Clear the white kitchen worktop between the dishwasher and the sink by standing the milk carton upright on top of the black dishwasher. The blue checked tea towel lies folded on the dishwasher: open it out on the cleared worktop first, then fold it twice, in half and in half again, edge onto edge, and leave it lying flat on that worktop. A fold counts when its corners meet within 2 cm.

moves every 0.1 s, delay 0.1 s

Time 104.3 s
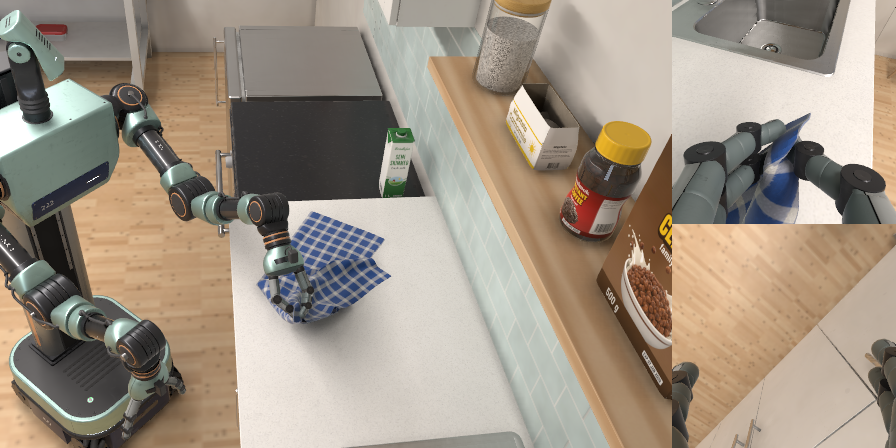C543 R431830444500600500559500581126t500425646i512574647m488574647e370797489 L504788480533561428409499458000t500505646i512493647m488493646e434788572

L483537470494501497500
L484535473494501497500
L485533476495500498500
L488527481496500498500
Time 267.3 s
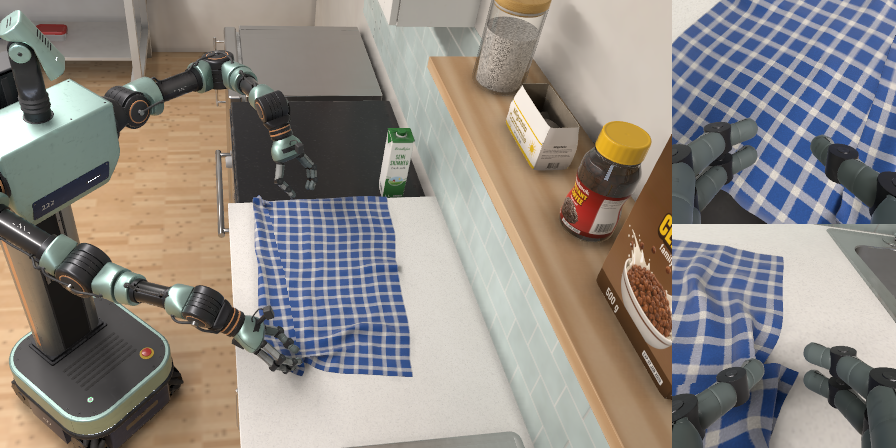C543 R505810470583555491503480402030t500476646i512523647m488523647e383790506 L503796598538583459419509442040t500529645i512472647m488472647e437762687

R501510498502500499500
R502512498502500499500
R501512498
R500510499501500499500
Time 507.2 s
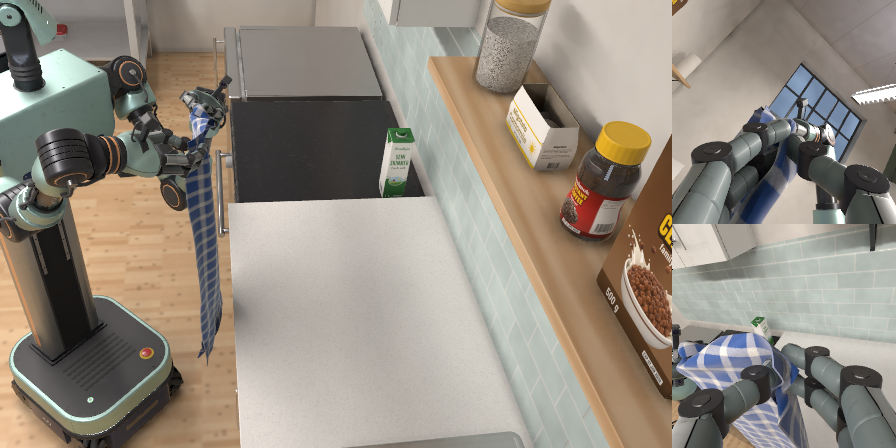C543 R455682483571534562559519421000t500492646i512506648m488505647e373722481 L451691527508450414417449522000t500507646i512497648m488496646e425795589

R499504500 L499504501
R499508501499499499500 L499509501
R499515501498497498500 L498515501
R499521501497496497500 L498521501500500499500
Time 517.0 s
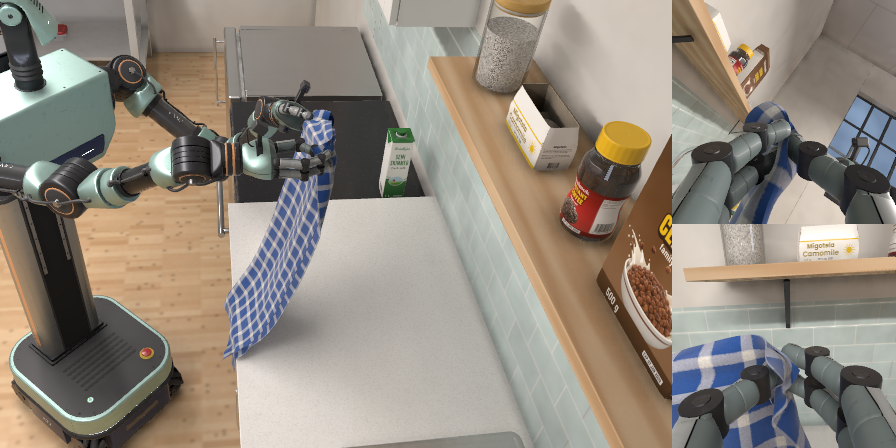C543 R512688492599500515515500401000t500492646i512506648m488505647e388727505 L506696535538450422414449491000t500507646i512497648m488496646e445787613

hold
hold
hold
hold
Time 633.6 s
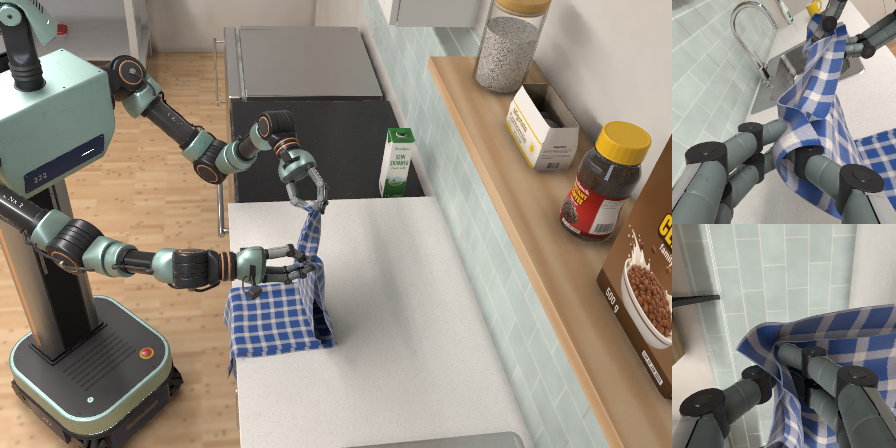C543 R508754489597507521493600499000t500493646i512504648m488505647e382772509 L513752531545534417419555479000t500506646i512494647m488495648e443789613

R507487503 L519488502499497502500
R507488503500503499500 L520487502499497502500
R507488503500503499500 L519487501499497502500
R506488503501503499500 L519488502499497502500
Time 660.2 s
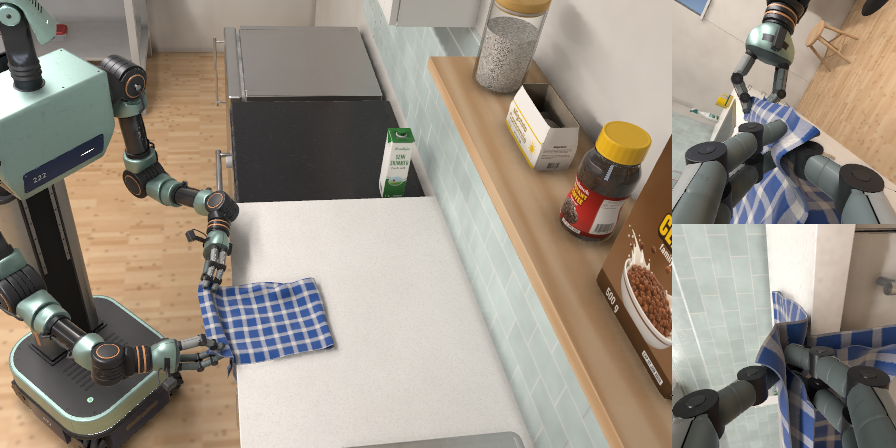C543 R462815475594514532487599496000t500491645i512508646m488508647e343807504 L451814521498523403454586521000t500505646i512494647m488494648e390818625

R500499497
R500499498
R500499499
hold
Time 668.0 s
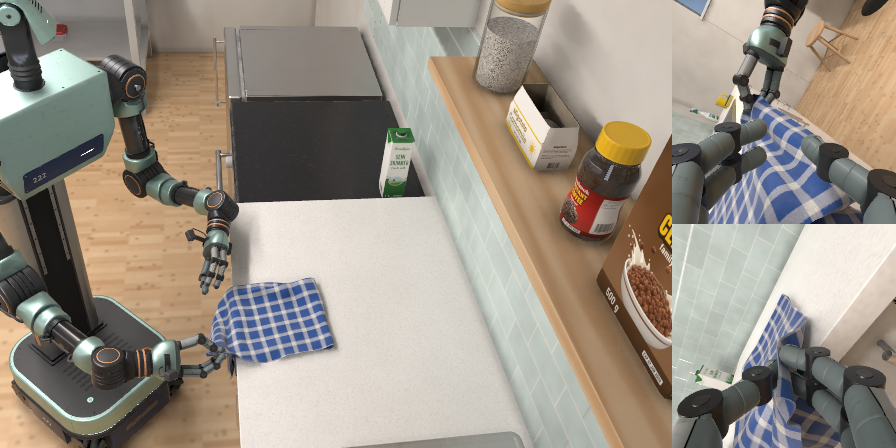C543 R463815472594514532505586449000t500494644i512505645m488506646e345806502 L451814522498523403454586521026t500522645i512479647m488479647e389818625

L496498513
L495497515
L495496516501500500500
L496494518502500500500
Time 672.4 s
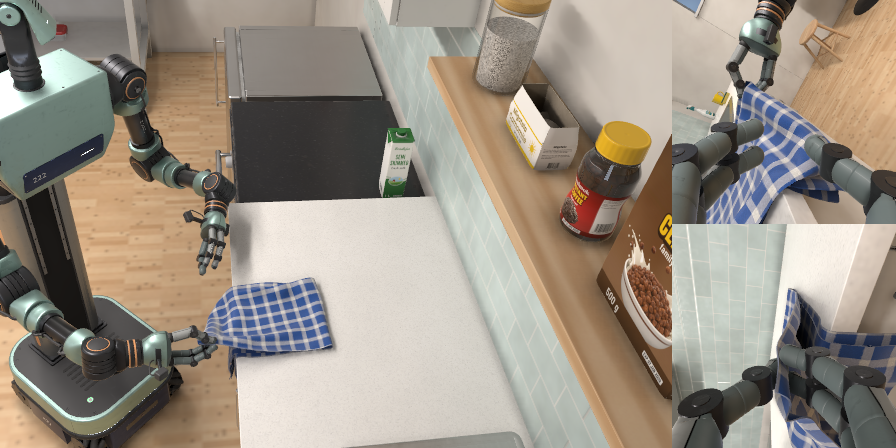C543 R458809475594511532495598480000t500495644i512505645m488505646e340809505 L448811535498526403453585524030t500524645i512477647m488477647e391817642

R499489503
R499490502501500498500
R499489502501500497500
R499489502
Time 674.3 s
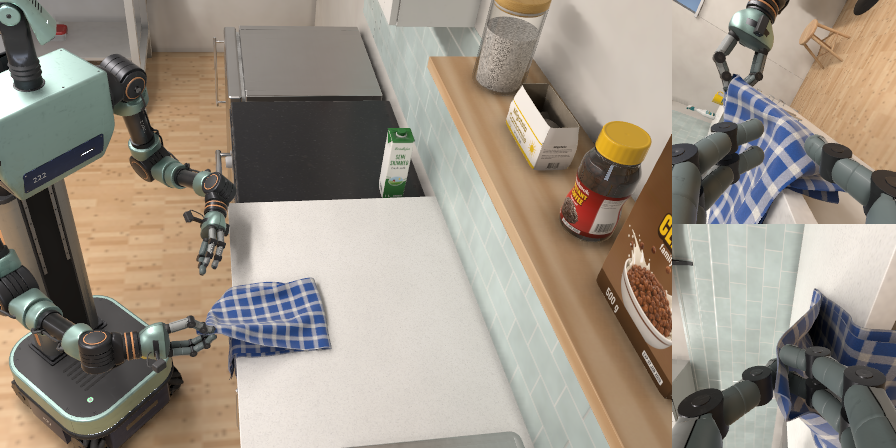C543 R457803477595505532500599483000t500495644i512505645m488505646e339810506 L448811535498526403453585524030t500524645i512477647m488477647e391817642

R497510499500500502500
R497510499501500503500
R497509499501500503500
R497510499501500503500
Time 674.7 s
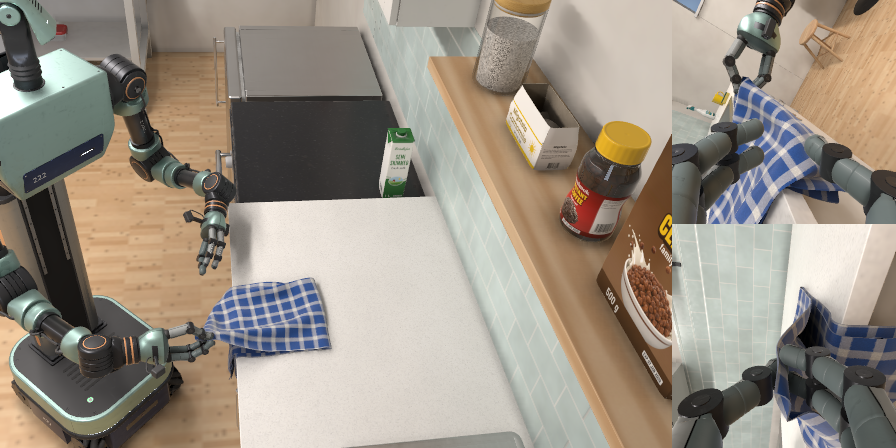C543 R456808476594509532496599484000t500495644i512505645m488505646e338810505 L448811535498526403453585524030t500524645i512477647m488477647e391817642

R498510499501501503500
R498510500501501503500
R498509500502500502500
R498509500502500502500
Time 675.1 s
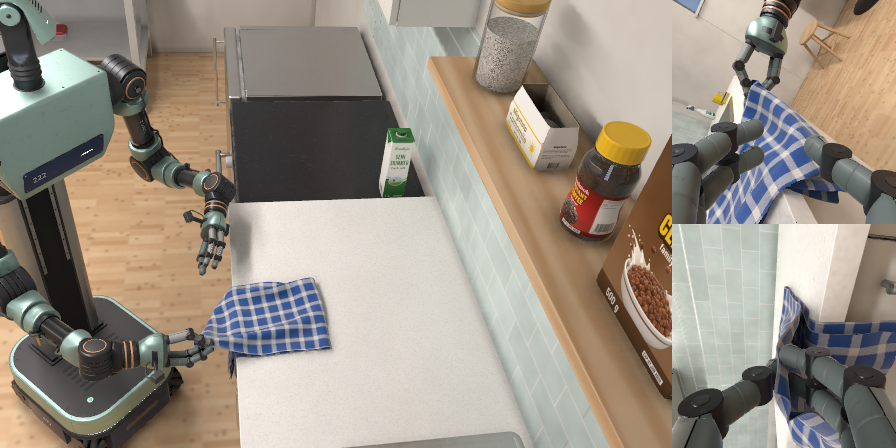C543 R455813476594512532492599486000t500495644i512505645m488505646e337810505 L448811535498526403453585524030t500524645i512477647m488477647e391817642

R498510500503501502500
R499509500503501502500
R499507500503500502500
R499504500502500501500
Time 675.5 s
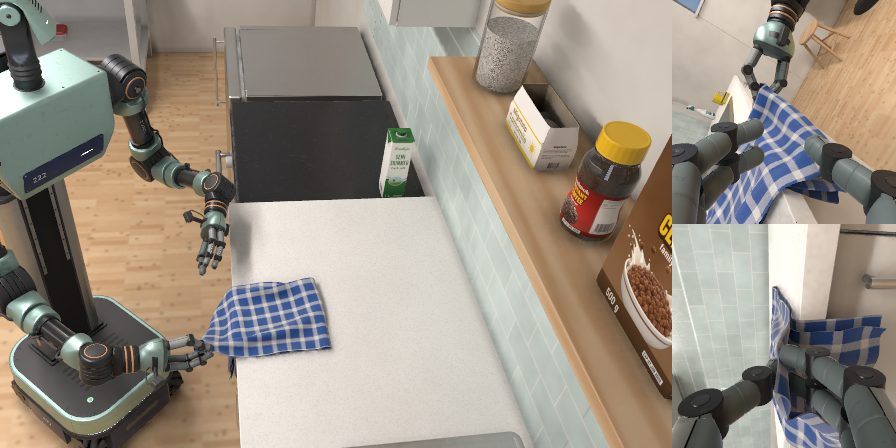C543 R455817475594514532489599491000t500495644i512505645m488505646e337810506 L448811535498526403453585524030t500524645i512477647m488477647e391817642

hold
hold
R499499501
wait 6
Rt500508495i500494497m500493496
Rt500496499i500504500m500503499
Rt500488501i500512501m500511500
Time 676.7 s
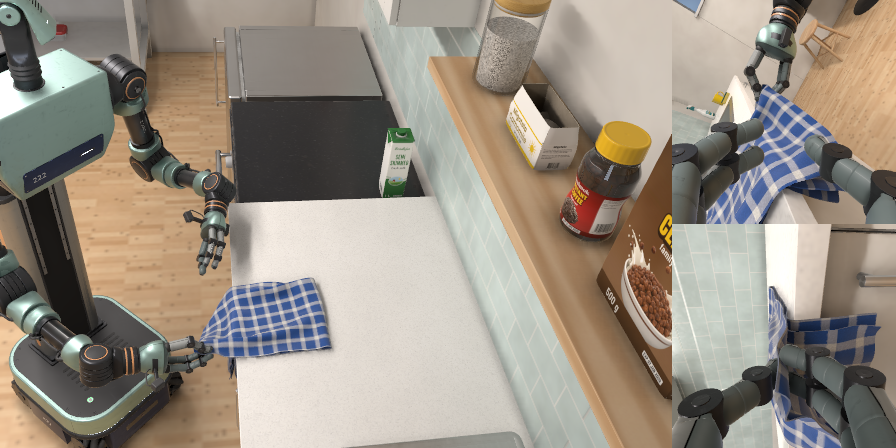C543 R455818475594514532488599492000t500495644i512505645m488505646e337810506 L448811535498526403453585524030t500524645i512477647m488477647e391817642

Rt500486502i500513501m500513501
hold
Rt500495501m500505501
Rt500499500i500501500
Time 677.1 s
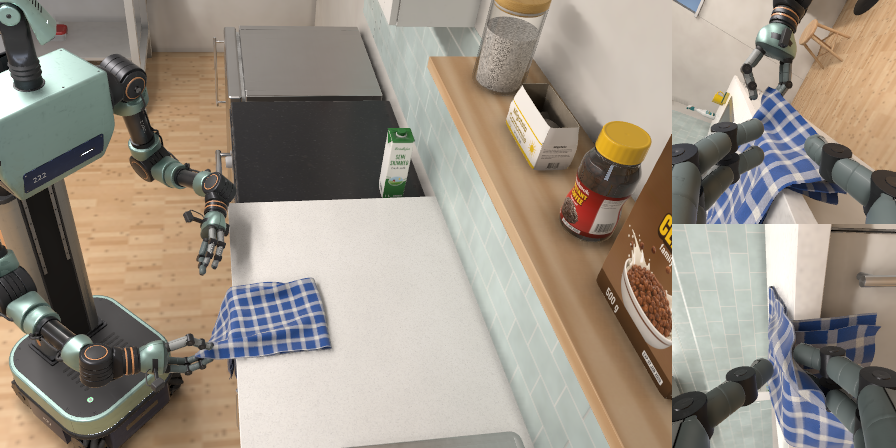C543 R455818475594514532488599492018t500482645i512517646m488517646e337810506 L448811535498526403453585524030t500524645i512477647m488477647e391817642

Rt500497500i500504500m500504500
R497500500
R495501500501500499500t500497500
R491503499502500499500t500495500i500505500m500505500
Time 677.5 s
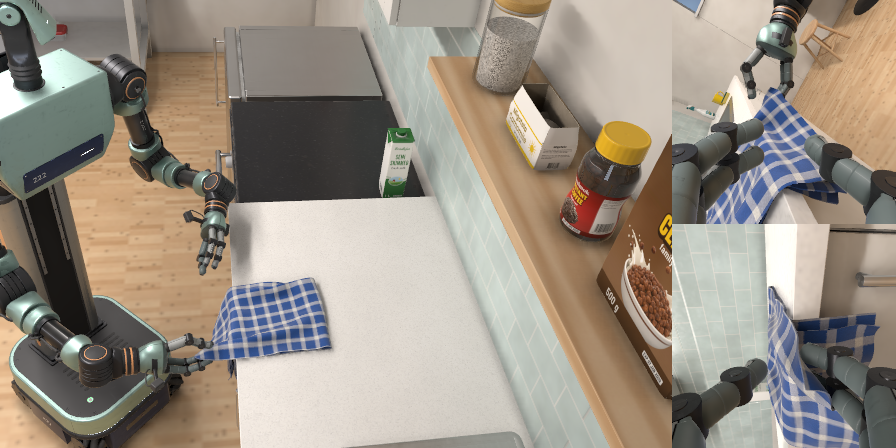C543 R455818475594514532488599492025t500478645i512521646m488521646e337810505 L448811535498526403453585524030t500524645i512477647m488477647e391817642

R488505498502500499500t500496500i500503500m500503500
R485505497502500499500t500496500i500504500m500504500
R484504496502500500500
R482505495501499501500
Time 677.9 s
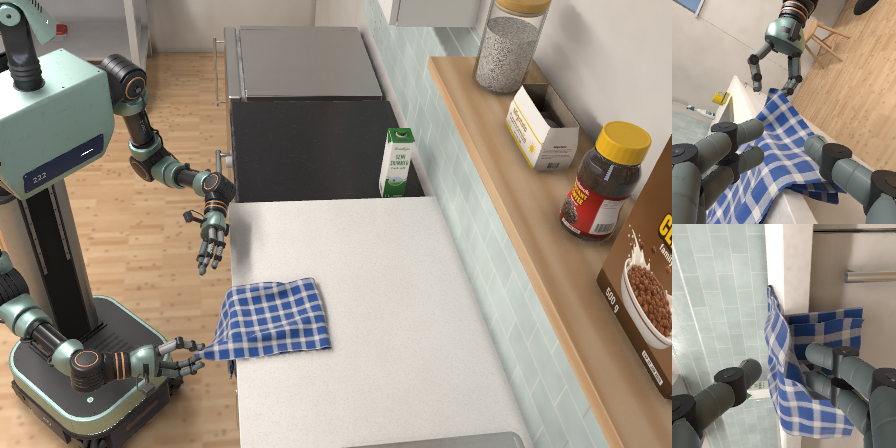C543 R449821474594512532489599495034t500474646i512525646m488525647e333811505 L448811535498526403453585524030t500524645i512477647m488477647e391817642

R480504494500499502500
R479504493499498503500
R479503493499498503500
R484502495499499502500
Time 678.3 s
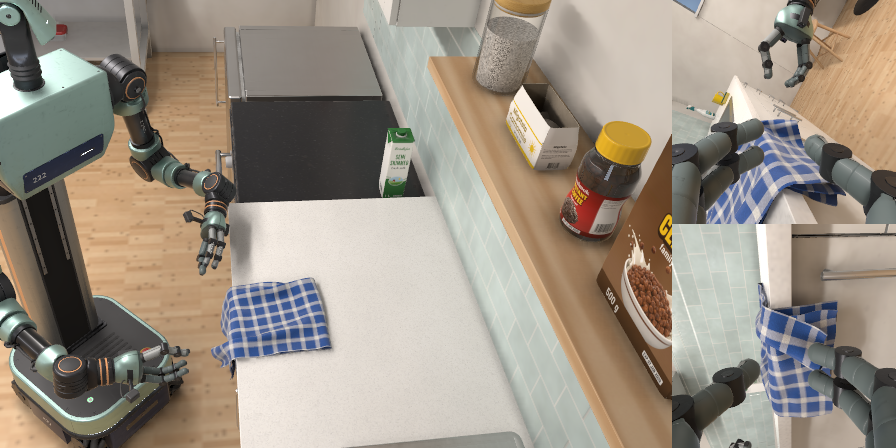C543 R441823471593515534486599495036t500473646i512526646m488526647e326812502 L448811535498526403453585524030t500524645i512477647m488477647e391817642

R489502497499499501500
R495500499
hold
hold
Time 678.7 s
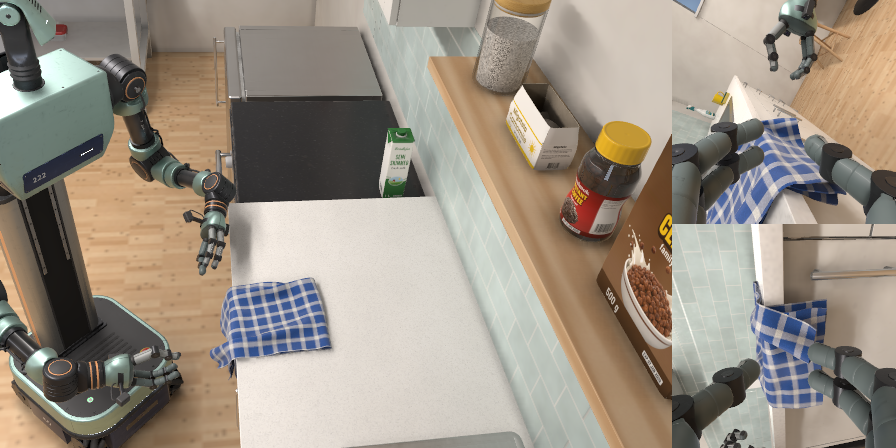C543 R437824470592517535484599494036t500473646i512526646m488526647e322812500 L448811535498526403453585524030t500524645i512477647m488477647e391817642

hold
hold
hold
R499499500
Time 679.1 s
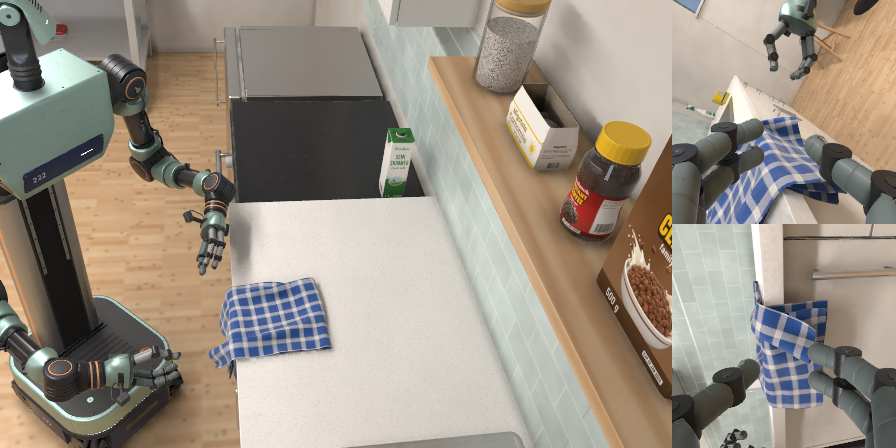C543 R437824470592517535484599494036t500473646i512526646m488526647e322812500 L448811535498526403453585524030t500524645i512477647m488477647e391817642

hold
hold
hold
hold
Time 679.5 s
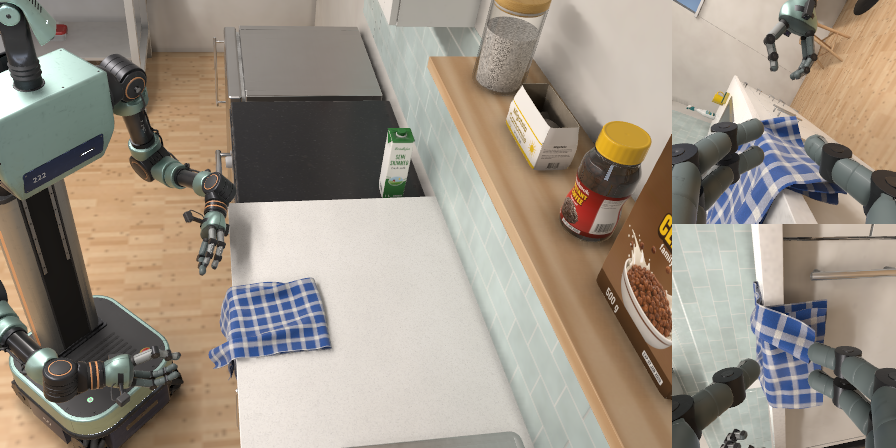C543 R437824470592517535484599494036t500473646i512526646m488526647e322812500 L448811535498526403453585524030t500524645i512477647m488477647e391817642

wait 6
L502497500501499502500t500505500i500495500m500494500
L505495499502497505500t500504500i500496500m500495500
L508492497503494508500t500512500i500488500m500488500
L510489495504491511500t500503500i500496500m500497500
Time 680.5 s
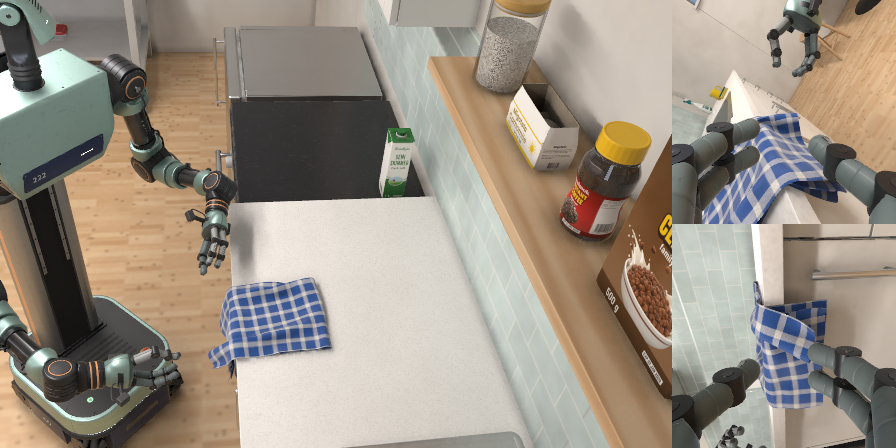C543 R437824470592517535484599494036t500473646i512526646m488526647e322812500 L449810534500528404448582524038t500528645i512473647m488473647e392817641

L513487494505490513500t500510500i500490500m500490500
L514487493506490514500t500503500i500497500m500496500
L514487493506490514500t500511500i500489500m500488500
L514487494506489514500t500503500i500497500m500497500
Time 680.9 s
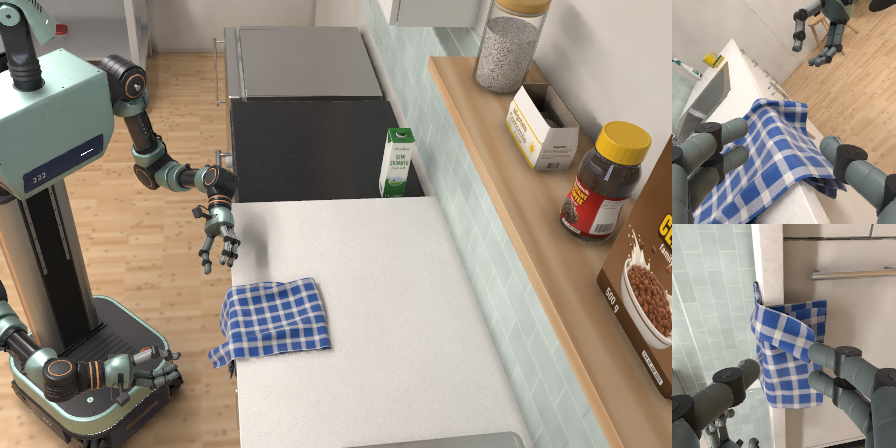C543 R437824470592517535484599494036t500473646i512526646m488526647e322812500 L456805531508537407430568521055t500536646i512465647m488465647e396817634

L514489493506489513500t500510500i500490500m500490500
L516490491506489513500t500511500i500489500m500490500
L518495488505488513500t500510500m500490500
L520499485505487512500
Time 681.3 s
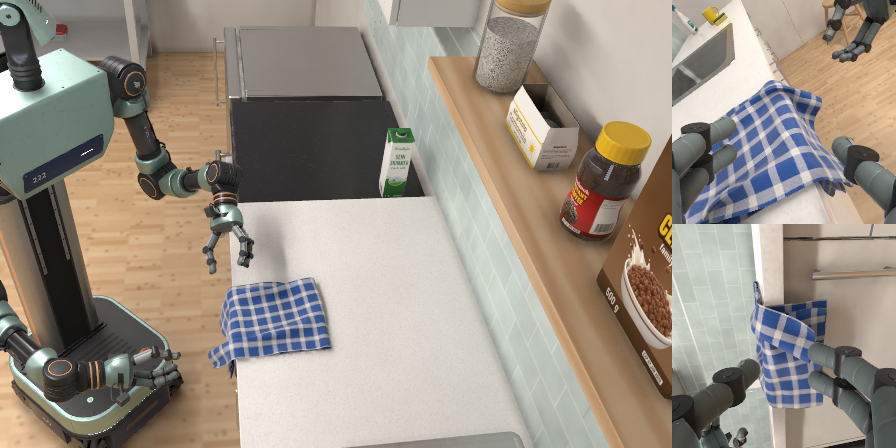C543 R437824470592517535484599494036t500473646i512526646m488526647e322812500 L463801527514547413415550513077t500548646i512454647m488454647e401816622

L522501484505487512500
L523502483504487512500
L524503482504487511500
L524503482505487511500
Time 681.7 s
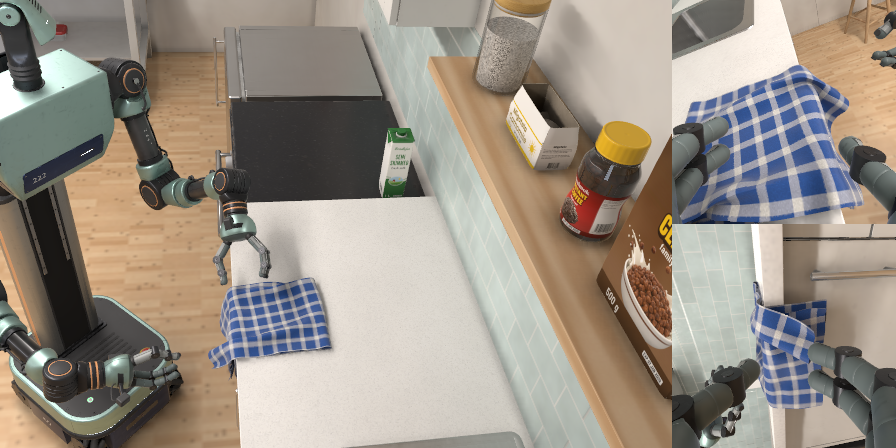C543 R437824470592517535484599494036t500473646i512526646m488526647e322812500 L473803520521556420406533498084t500551646i512450647m488450647e406813608

L524503482505487512500
L523504483504487511500
L522505484504487510500
L519507486504489509500
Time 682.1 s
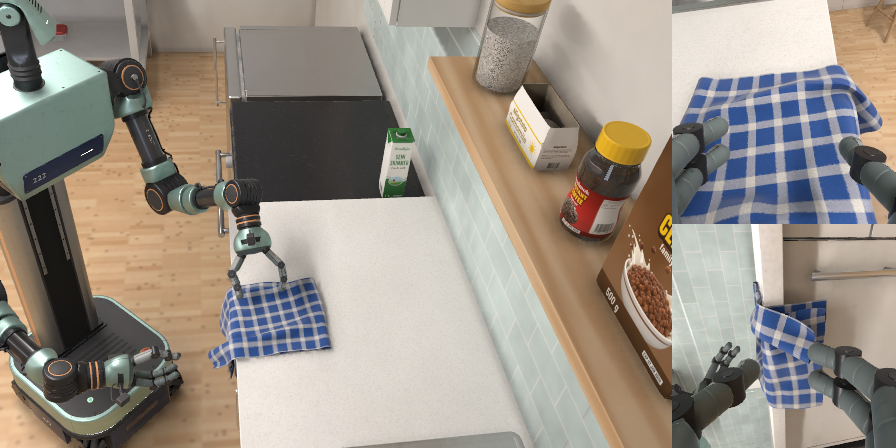C543 R437824470592517535484599494036t500473646i512526646m488526647e322812500 L484805512525566429403516481084t500551646i512450647m488450647e412806596

L513512491503492506500
L507516495501495503500
L502517498
L500516501
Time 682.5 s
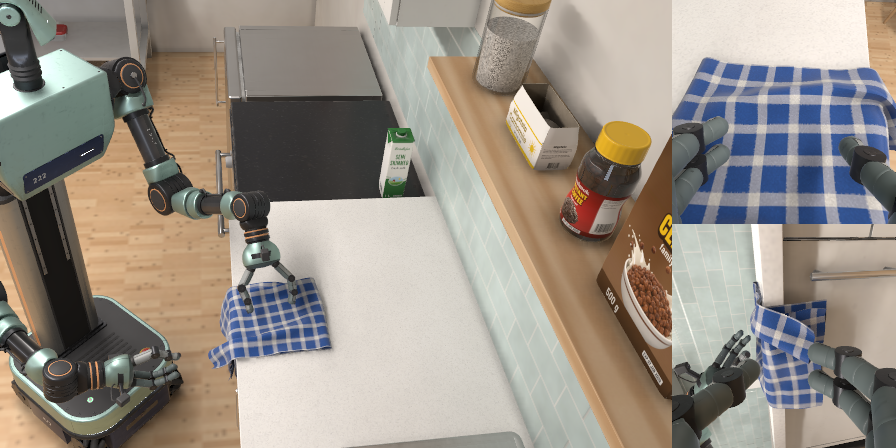C543 R437824470592517535484599494036t500473646i512526646m488526647e322812500 L490811507526570434405509471084t500551646i512450647m488450647e416802591

L499513502500500500500
L499510501
L500506501
L500503501
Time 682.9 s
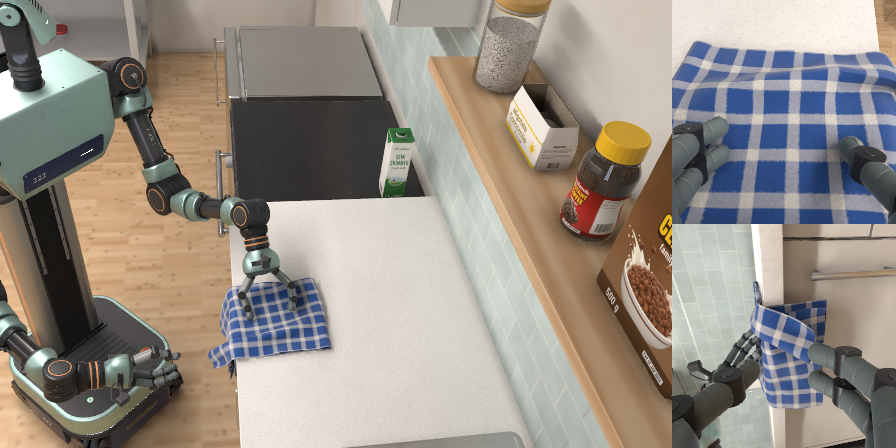C543 R437824470592517535484599494036t500473646i512526646m488526647e322812500 L490817508526570434405509471084t500551646i512450647m488450647e415803592

L499501501
L499500501
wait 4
L499501501
L500502501
hold
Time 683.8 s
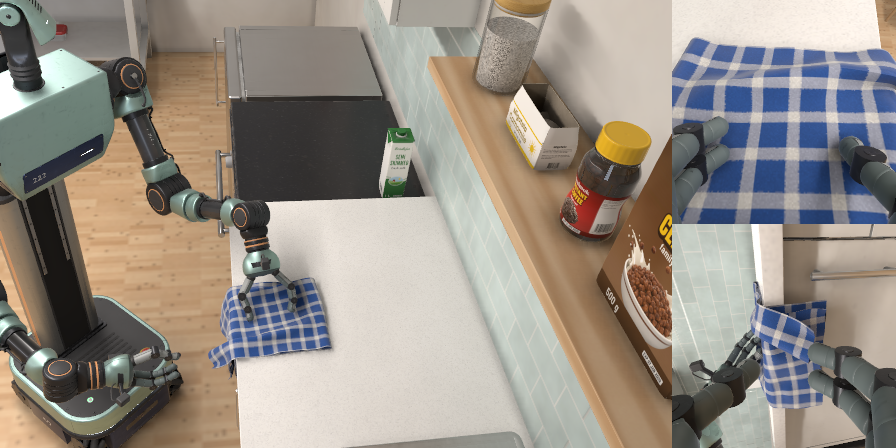C543 R437824470592517535484599494036t500473646i512526646m488526647e322812500 L490818508526570434405509471084t500551646i512450647m488450647e414803592

L501502501
L504502502
L507502502
L511502503t500499500
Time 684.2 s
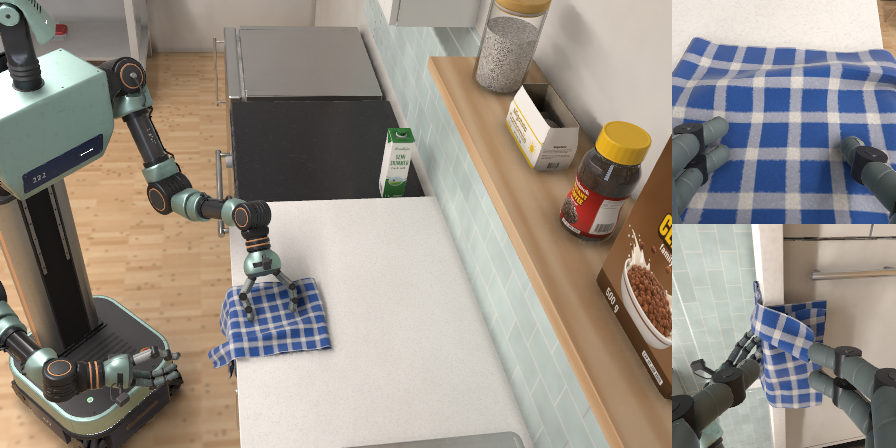C543 R437824470592517535484599494036t500473646i512526646m488526647e322812500 L491818508526570434405509471085t500552645i512450647m488450647e415803592

L513502504
L513502504t500498500
L513502503t500498500
L513502503t500498500
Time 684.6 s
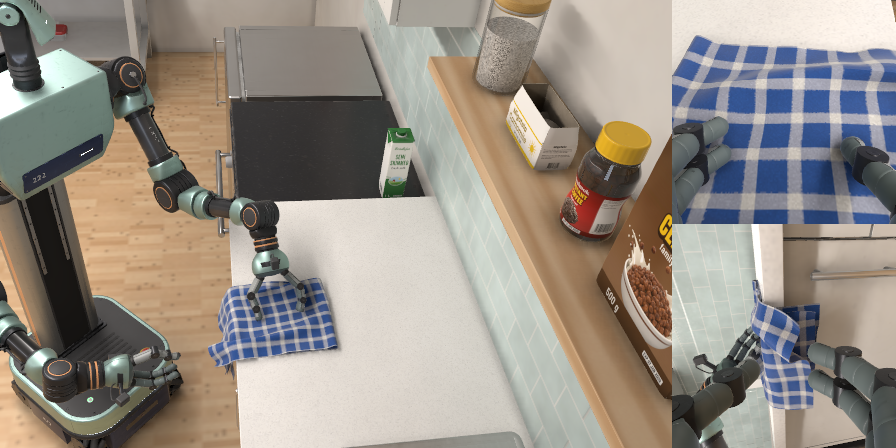C543 R437824470592517535484599494036t500473646i512526646m488526647e322812500 L496818509526570434405509471084t500552645i512450647m488451647e419801593

L512502504m500498500
L511502504t500497500
L509502503m500497499
L506502502
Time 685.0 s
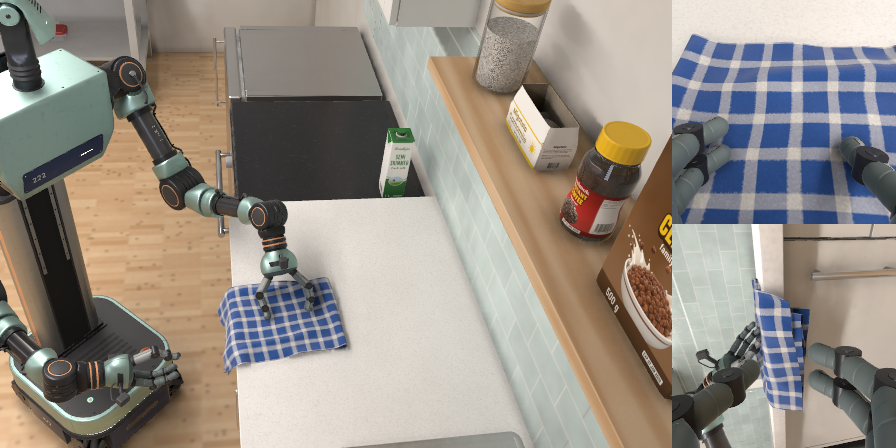C543 R437824470592517535484599494036t500473646i512526646m488526647e322812500 L501818509526570434405509471084t500551645i512450647m488451647e424799594

hold
hold
Lt500498501
Lm500498501
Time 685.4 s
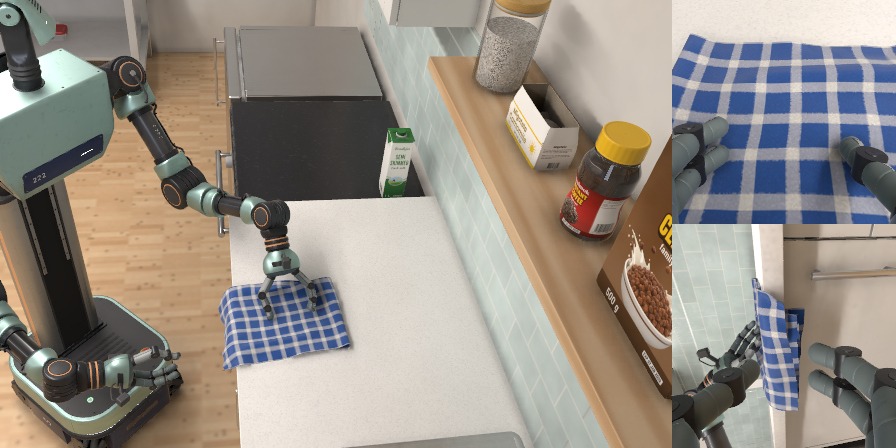C543 R437824470592517535484599494036t500473646i512526646m488526647e322812500 L502818509526570434405509471084t500551645i512450647m488450646e425798594

hold
R500499501
L501502501
Lt500499500m500499500
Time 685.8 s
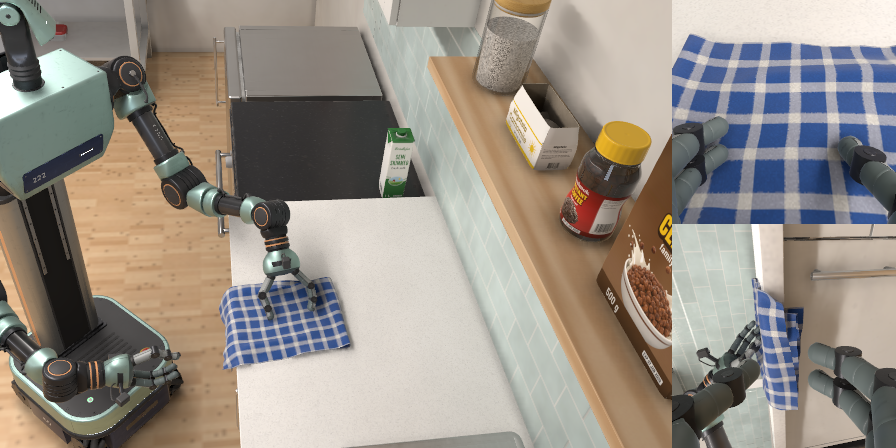C543 R437824470592517535484599494036t500473646i512526646m488526647e322812500 L501818509526570434405509471084t500550646i512450647m488449647e425798594

hold
Lm500500501
Lm500500501
Lm500501500
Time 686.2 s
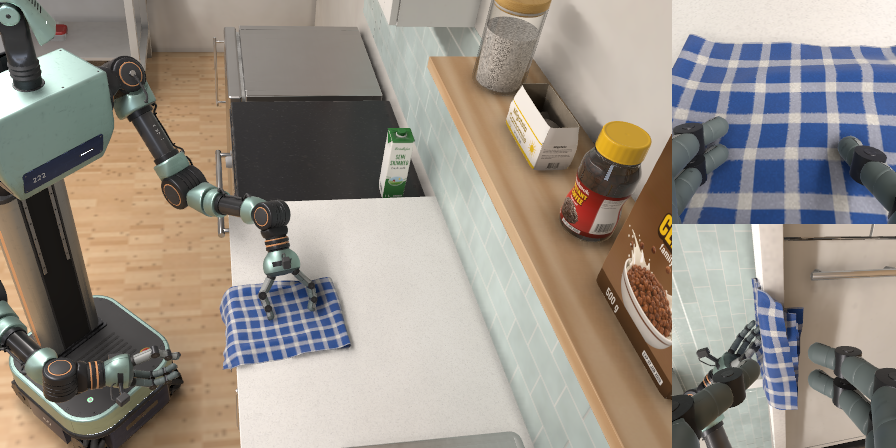C543 R437824470592517535484599494036t500473646i512526646m488526647e322812500 L502818509526570434405509471084t500550646i512450647m488449647e425798594

Rt500498500i500502500m500502500 Lm500500499
R504500502497500499500 Lt500499500
R510500503494500497500t500496500i500504500m500503500 Lt500500501
R516501505489500494500 Lt500500501
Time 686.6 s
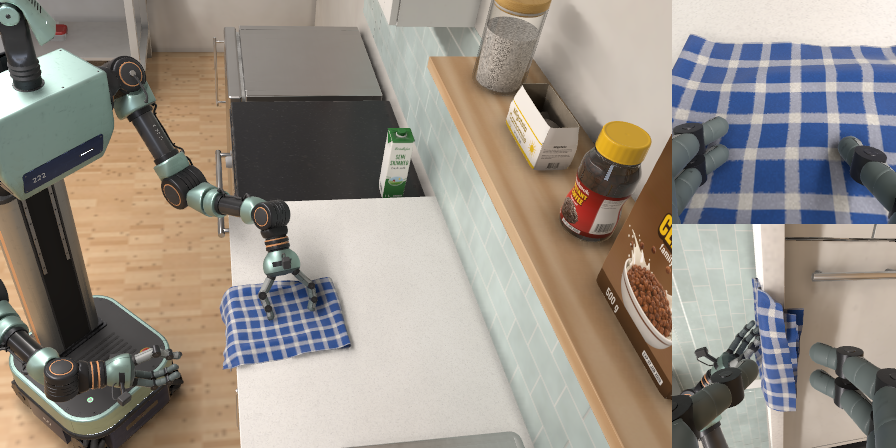C543 R438824470592517534486599491039t500472646i512528646m488528647e322812501 L502818509526570434405509471084t500550646i512450647m488449646e425798594

R521502507486500492500t500496500i500504500m500504500 Lt500500501
R524502507484501491500 Lt500500499
R525502507484501491500t500497500i500503500m500504500 L500502501t500500499
R525502507484500491500m500502500
